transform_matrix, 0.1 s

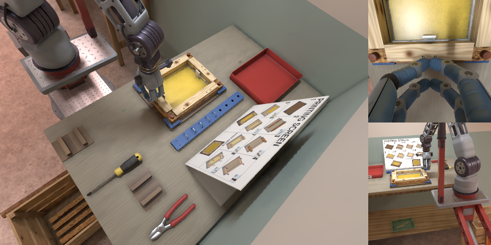R 693 192 911, 0 0 -100, 100 0 0, 0, tips 18 -7 147, 18 7 147, -18 7 147, -18 -6 148. Base. Camera 1036 -15 1505, -27 35 -90, 65 75 10
matrix: -0.002 1.000 -0.001 0.693 1.000 0.002 0.002 0.192 0.002 -0.001 -1.000 0.911; gripper: 0.000; thumb: 0.018 -0.007 0.147; index: 0.018 0.007 0.147; middle: -0.018 0.007 0.147; ring: -0.018 -0.006 0.148
base: 0.000 0.000 0.000

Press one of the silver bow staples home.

matrix: -0.002 1.000 -0.001 0.693 1.000 0.002 0.002 0.192 0.002 -0.001 -1.000 0.909; gripper: 0.001; thumb: 0.018 0.020 0.130; index: 0.018 -0.029 0.120; middle: -0.018 -0.031 0.120; ring: -0.018 0.032 0.119
